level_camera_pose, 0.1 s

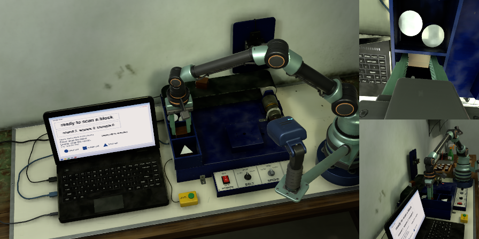R -66 1443 1271, 0 100 0, 99 0 16, 37. Camera 1482, -4 74 67, 100 5 0
R483861568500600500599500516037

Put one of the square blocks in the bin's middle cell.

R483861568500600500599500516052
